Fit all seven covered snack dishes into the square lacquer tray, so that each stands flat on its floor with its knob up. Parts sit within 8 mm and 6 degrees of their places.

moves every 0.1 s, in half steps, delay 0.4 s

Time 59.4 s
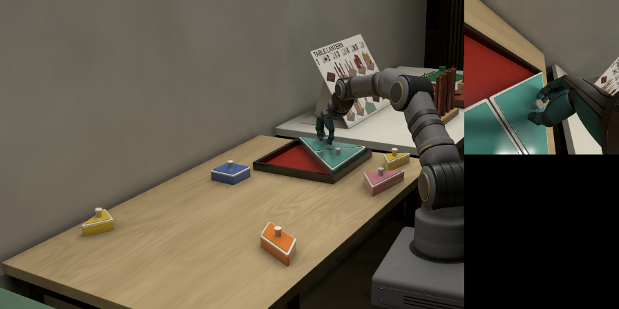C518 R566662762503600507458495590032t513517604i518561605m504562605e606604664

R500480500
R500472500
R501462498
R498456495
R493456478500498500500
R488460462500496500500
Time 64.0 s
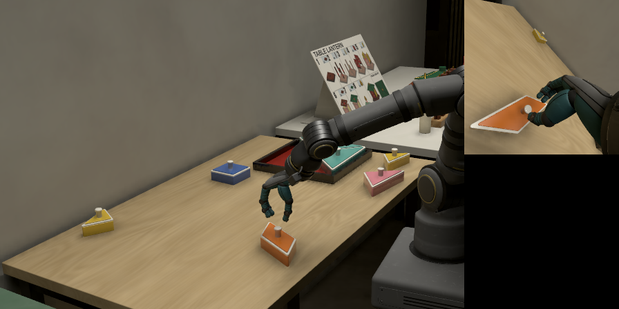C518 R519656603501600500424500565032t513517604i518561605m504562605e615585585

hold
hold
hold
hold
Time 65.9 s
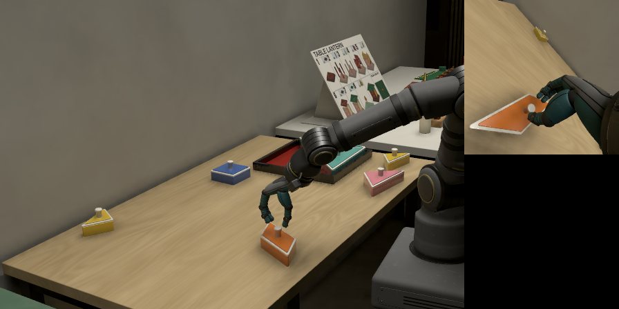C518 R519659604500600500424500565032t513517604i518561605m504562605e614585585

R500516500
R502512501
hold
R501502503
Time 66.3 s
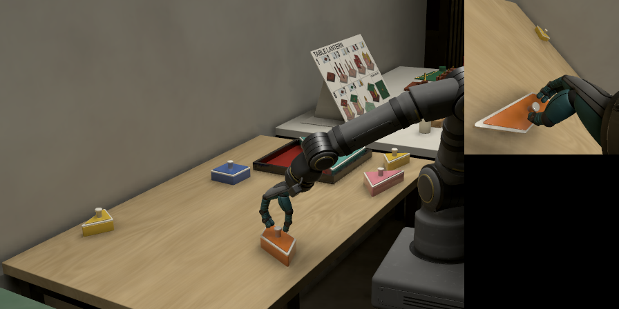C518 R519662603501600500424500565032t513517604i518561605m504562605e613586584

hold
hold
Rt500505500i500496500m500495500
hold
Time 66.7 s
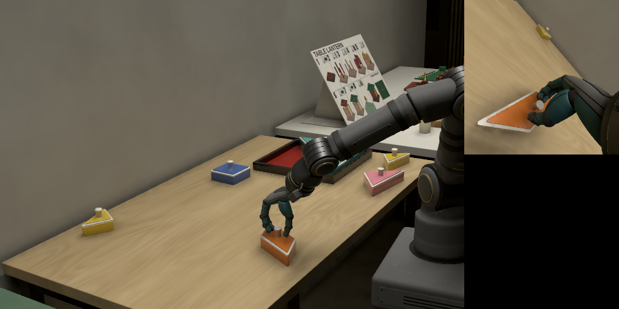C518 R519664602500600500424500565032t513517604i518561605m504562605e613585584

Ri500496500
Rt500504500i500496500m500495500
Rt500503500i500496500m500495500
Rt500503500i500496500
Rt500503500i500496500m500495500
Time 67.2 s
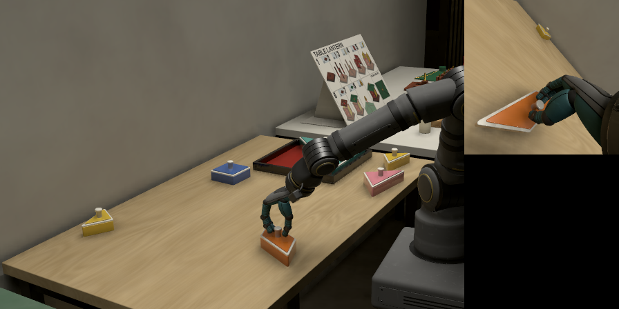C518 R519664602500600500424500565023t513522604i518558605m504557605e613585584

Rt500503500i500496500m500495500
Rt500504500i500496500m500495500
Rt500504500i500495500m499500500
Rt500502500i500495500m500501500
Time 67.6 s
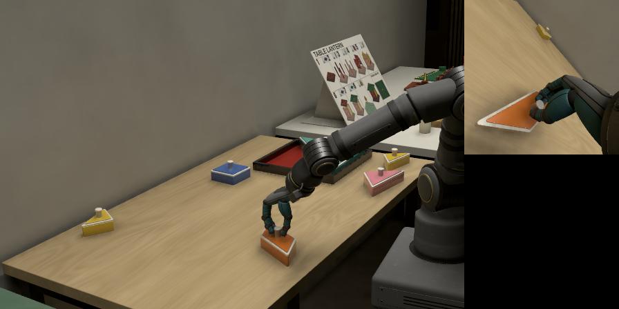C518 R519664602500600500424500565015t513525604i518553605m504552605e613585584

Rt500502499i500499499m500498499
Rt500506498i499497498m500496499
hold
Ri499496499
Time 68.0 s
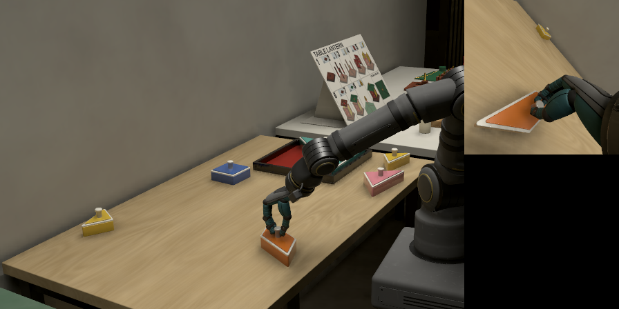C518 R519664602500600500424500565010t513527605i518550606m503550605e613585584

Rt501506498i500496499
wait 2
R499496502
R499492502
R499486502
R501478503
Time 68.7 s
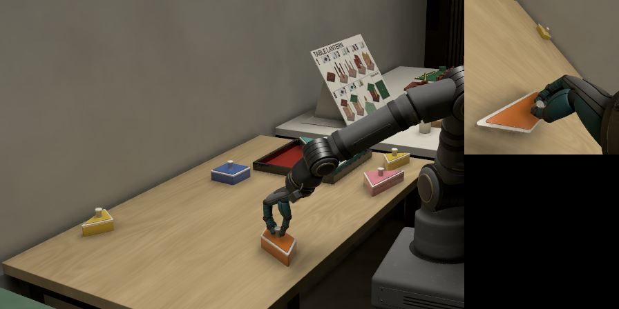C518 R519664602500600500424500565008t513528604i518549605m503549605e613585584

R501468503
R501460503
R501452507t500506498i499495498
R502448514500498500500t500508498m501497498
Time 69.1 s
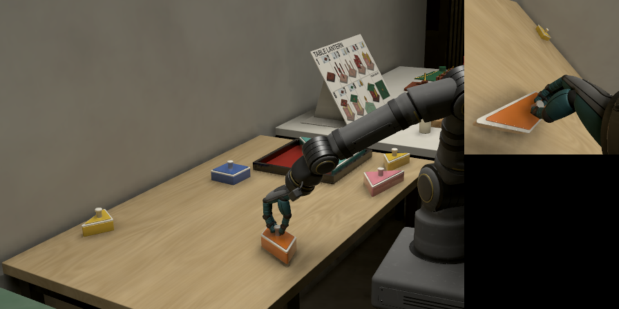C518 R519662602500600500424500565008t513529604i518549605m503549605e613585585

R505452534500496500500i500494498m501496498
R511462553500494500500
R514476573500492500500
R518488583500490500500t500509497i499495498
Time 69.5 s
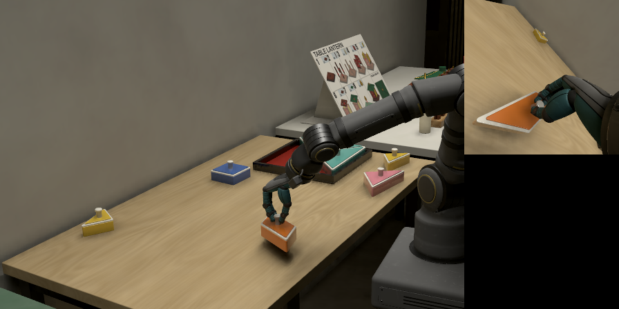C518 R519654603500600500424500565007t513529604i517549605m503549605e616584587

R519494589500490500500
R520496592500490500500
R520496592500490500500
R522498592501490498500
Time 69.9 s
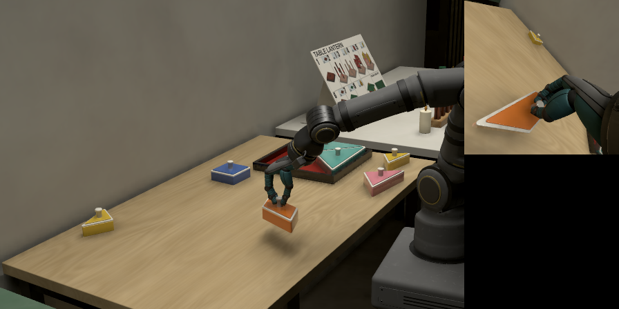C518 R522649615500600500421500561007t513529604i518548605m504549605e620583591

R522498592501490498500
R524498593501490498500
R521498590500490500500
R521500590502490501500
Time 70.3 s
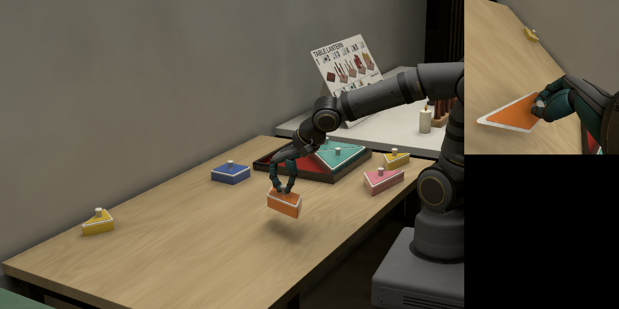C518 R525648631500600500417500556007t513529604i517549605m504549605e621581596

R519500589502490501500
R521498590502490501500
R521496590500490500500
R524496589501490498500
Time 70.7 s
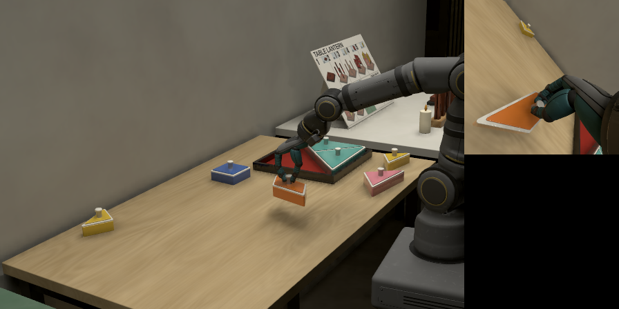C518 R530648647501600500414501550007t513529604i517549605m504549605e620580602

R522496588501490498500
R522496588501490498500
R522498588500490500500
R522500588502490501500
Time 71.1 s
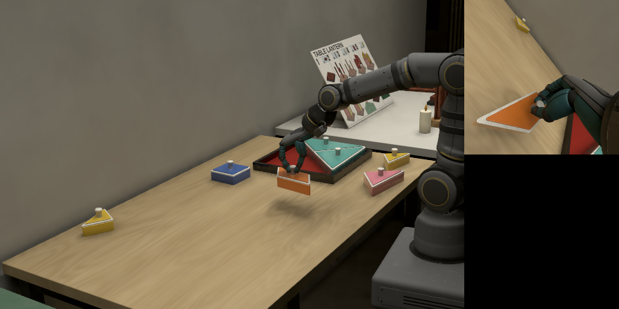C518 R533648664500600500410500544007t513529604i517549605m504549605e618579609

R522500588502490501500
R519500589502490501500
R519498589500488500500
R518498591500490500500
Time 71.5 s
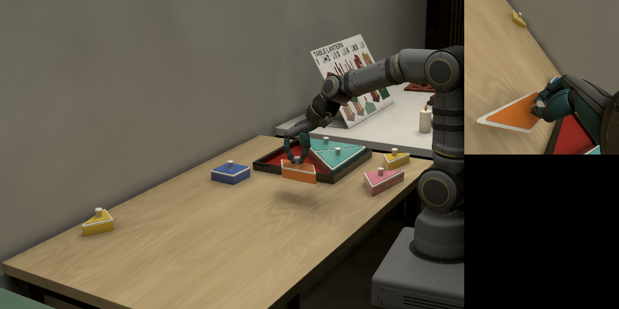C518 R538648680501600500408501539007t513529604i517549605m504549605e612579616

R519496589500490500500
R520498587502490501500
R520498583502490501500
R520498575502492501500
